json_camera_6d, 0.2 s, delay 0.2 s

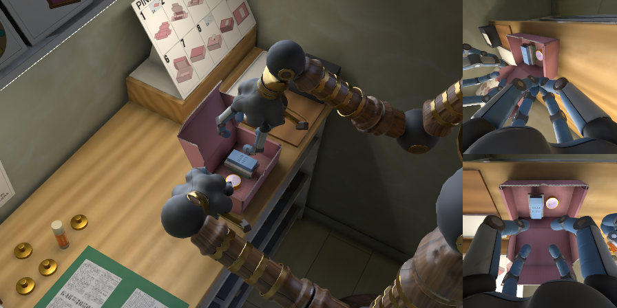R 31 -56 1367, -29 49 82, -93 5 -36, 67, tips 0 -43 179, 44 0 179, 0 44 179, -43 0 179. L -42 83 1297, 17 -12 98, 30 95 6, 0, tips 0 7 179, 9 -2 181, 0 -11 179, -10 -2 180. Base. Camera 1983, 4 -64 -77
{"right": {"position": [0.031, -0.056, 1.367], "rotation": [0.218, 0.871, -0.441, -0.933, 0.052, -0.357], "gripper": 0.067, "thumb": [0.000, -0.043, 0.179], "index": [0.044, 0.000, 0.179], "middle": [0.000, 0.044, 0.179], "ring": [-0.043, 0.000, 0.179]}, "left": {"position": [-0.042, 0.083, 1.297], "rotation": [0.938, -0.285, -0.197, 0.301, 0.952, 0.059], "gripper": 0.000, "thumb": [0.000, 0.007, 0.179], "index": [0.009, -0.002, 0.181], "middle": [0.000, -0.011, 0.179], "ring": [-0.010, -0.002, 0.180]}, "base": [0.000, 0.000, 0.000]}

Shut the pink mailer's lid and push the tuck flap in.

{"right": {"position": [0.015, -0.096, 1.323], "rotation": [0.202, 0.897, -0.394, -0.915, 0.029, -0.403], "gripper": 0.067, "thumb": [0.000, -0.043, 0.179], "index": [0.044, 0.000, 0.179], "middle": [0.000, 0.044, 0.179], "ring": [-0.042, -0.001, 0.178]}, "left": {"position": [-0.042, 0.083, 1.297], "rotation": [0.938, -0.285, -0.196, 0.301, 0.952, 0.058], "gripper": 0.000, "thumb": [0.000, -0.017, 0.163], "index": [-0.028, 0.000, 0.153], "middle": [0.000, 0.023, 0.154], "ring": [0.027, 0.000, 0.153]}, "base": [0.000, 0.000, 0.000]}
